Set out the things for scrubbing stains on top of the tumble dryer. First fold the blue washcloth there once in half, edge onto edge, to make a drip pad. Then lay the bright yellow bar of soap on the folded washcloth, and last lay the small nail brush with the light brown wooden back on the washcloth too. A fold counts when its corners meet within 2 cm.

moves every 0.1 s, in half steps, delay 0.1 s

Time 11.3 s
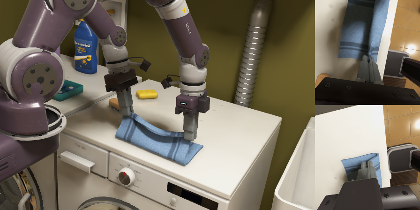C524 R535616471508599495448500414004e492510445 L489616499525596485449500414004e428515486

R526536544 L523536541
R521538535 L517538532502502499500
R516538528 L514536527
R512534521 L510534522
R504522511 L504522511
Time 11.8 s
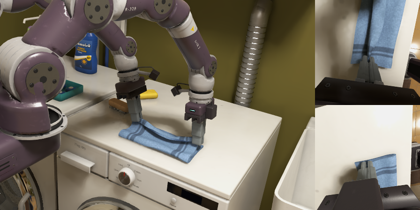C524 R543627483508600494447499415004e498523453 L495627510525596484447500415004e432530492

L501506502
hold
hold
hold
R498498501500500500536 L498498501500500500536
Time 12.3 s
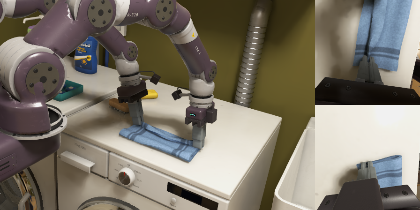C524 R543630485508600495447500415004e499526454 L496630511525596485447500415004e432533493

hold
hold
hold
hold
hold
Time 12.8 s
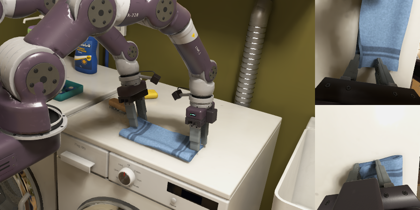C524 R543630485508600495447500415040e499526454 L496630511525596485447500415040e432533493

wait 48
R500496500
hold
hold
hold
R521488488500500500540 L475490515500500500540
R543474477500500500540 L455476530500500500540
R538444474500500500540 L459444529499500498540
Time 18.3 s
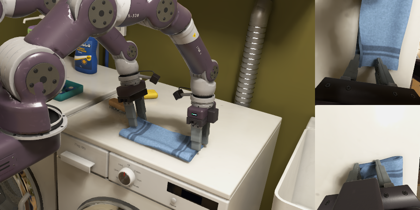C524 R546629484508600495448500415052e500527453 L495629512525596485447500415042e431532494

R522420478499500498513 L469422521499498498515
R509424478500498500500 L479432526501490496500
R503446478500496500500 L489460536499482490500
R505468477500494500500 L497486547499474484500
R503480478498492501500 L502500556498470482500
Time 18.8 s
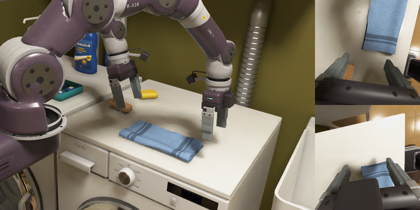C524 R552613478509600495449500414094e500517447 L488615521531594486454502412088e424519497

R502482476498492501500 L502504561500468481500
R501484472500492500500 L500504561499468479500
R501482472500492500500 L499504559499468479500
R501482472500492500500 L500506561501468478500
R504482473500492500500 L501504563501468478500
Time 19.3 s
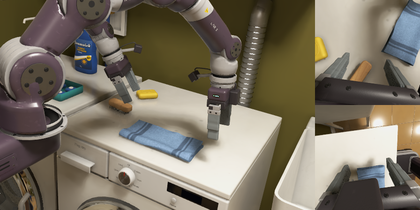C524 R553609471509600496456500410094e500512442 L489616537549587497482507402088e419522503

R502484474499492503500 L499506564499468479500
R502484474499492503500 L499506564499466479500
R502484474500492500500 L499504564501466478500
R502482474500492500500 L499502564501468478500
R502482474500492500500 L497502565501468478500
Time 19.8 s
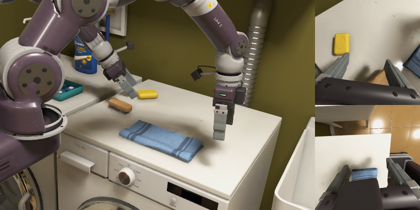C524 R555605464508600496463500407094e500509438 L490618554563576514514506401088e416528509

R502482474500492500500 L496502563501468478500
R502484476498492501500 L497502560502468480500e494538513
R501488478498494501500 L499502551500474483500e499532511
R501490485500494500500e501498496 L498502537500480487500e498528507
R499492492 L496500520
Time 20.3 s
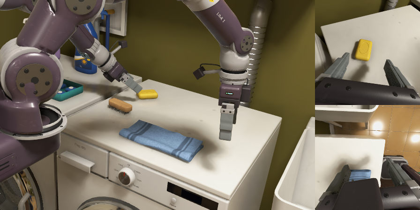C524 R556601457508600496470499405094e499506434 L490619570569564532541501409088e414537512

hold
hold
hold
hold
hold
L519514506501504497500
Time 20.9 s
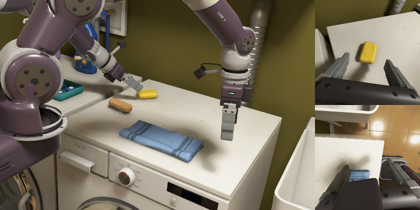C524 R556600456508600497472499404094e499505433 L490620573570563535545500411088e414539512

L539532514501506497500
R497498499 L544540517500504500500
L540534518500502500500
L535528515
L525522512
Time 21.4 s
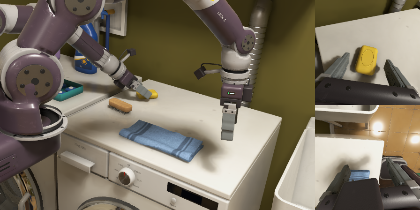C524 R556600456508600497472499404094e499505433 L500628577571563533542500409088e418553515

L513512506
L503504501
hold
hold
hold
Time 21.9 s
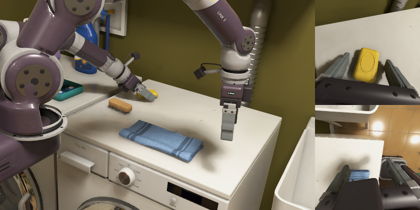C524 R556600456508600497472499404094e499505433 L503631579571562533542500409088e419565514

hold
L495496498
hold
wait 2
L497496497500500500460
L497496497500500500460
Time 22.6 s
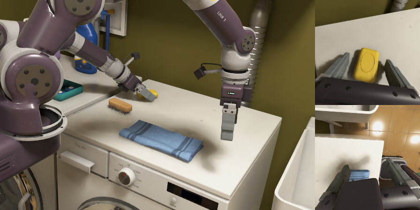C524 R556600456508600497472499404094e499505433 L503631579571562533542500409088e419565514

L495498498500500500460
L495498498500500500460
L495498498500500500490
L495498498500500500490
L495498498500500500490
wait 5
L499464490
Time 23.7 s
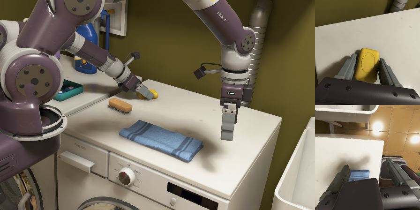C524 R556600456508600497472499404094e499505433 L503631579571562533542500409056e419565514

L502430480
L505412460500502500500
L509418440500506500500
L513442426500518500500
L518474416498530501500
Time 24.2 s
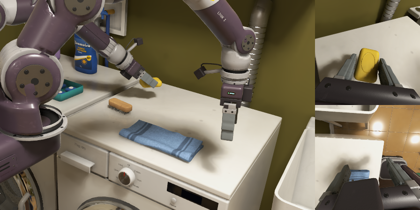C524 R556600456508600497472499404094e499505433 L506614570572561531539500408056e421543511

L523492406498536501500
L528498391500538500500
L529498382500538500500
L529498380500538500500
L529498380499538498500
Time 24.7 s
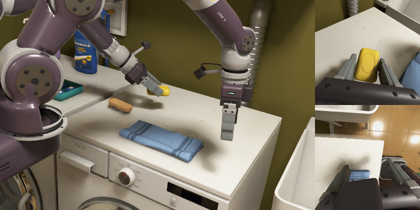C524 R556600456508600497472499404094e499505433 L513613542578562506508501400056e424534505

L527498381497538499500
L527498383498538501500
L527498383500538500500
L527500383499538498500
L526500383499538498500
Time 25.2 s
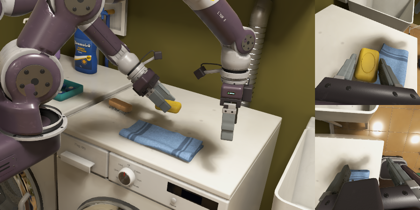C524 R556600456508600497472499404094e499505433 L521613511575562480474500404056e430533496

L522500391500538500500
L519504402500536500500
L514524430499524498500
L507548458499510498500
L501552478
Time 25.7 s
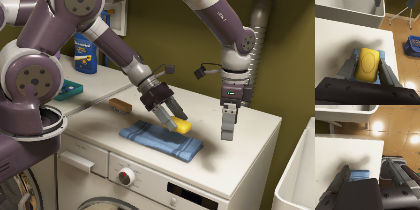C524 R556600456508600497472499404094e499505433 L527619486567562459448500415056e437542488

L499544492
L497534499
L496526499
L496512499500500500500
L497502499
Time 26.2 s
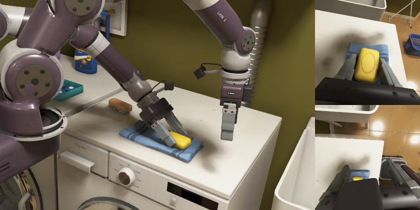C524 R556600456508600497472499404094e499505433 L528628485567562459448500415056e438550487

hold
hold
L497498499500500500522
hold
hold
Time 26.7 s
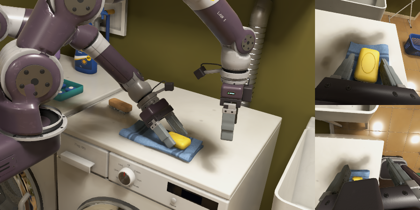C524 R556600456508600497472499404094e499505433 L528629485567562459448500415077e438550487

hold
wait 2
L484468508500500500497
L470440517
L457430528
L448436539503502501500
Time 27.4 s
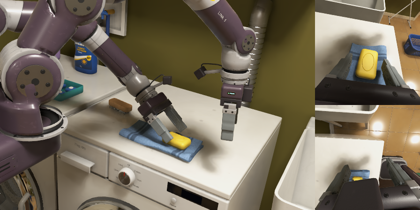C524 R556600456508600497472499404094e499505433 L525622487567562459448500415075e436543489

L437458557510502511500
L430482573517504519500
L424496581519504523500
L419500585519504523500
L418498587520504523500
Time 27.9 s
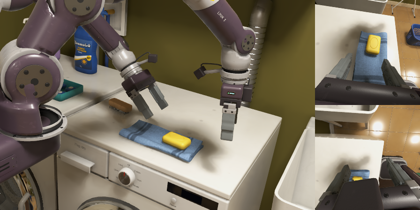C524 R556600456508600497472499404094e499505433 L509614504559573465446503416075e428528496

L419498589520502523500
L419498589520502523500
L418498587520504523500
L420496587520504523500
L423496584520502521500
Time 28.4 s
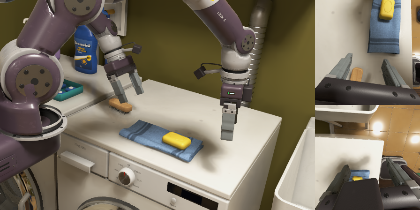C524 R556600456508600497472499404094e499505433 L488613527542588478442507419075e420522503

L435496571517500518500
L451496553513502514500
L470498529
L488500508503500503500
hold
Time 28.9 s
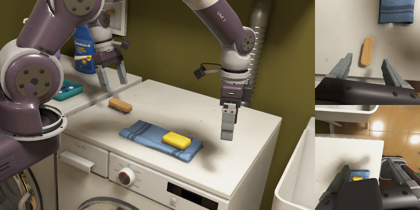C524 R556600456508600497472499404094e499505433 L473613544530595489440510421075e415521508

hold
hold
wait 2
L498498501
hold
hold
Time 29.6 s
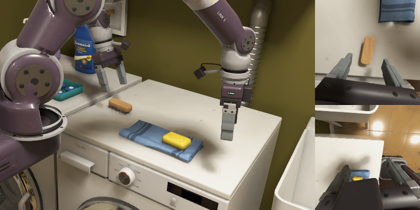C524 R556600456508600497472499404094e499505433 L473613544529595489440510421075e415521508

hold
L504524494
L513550489
L518558490
L516554490
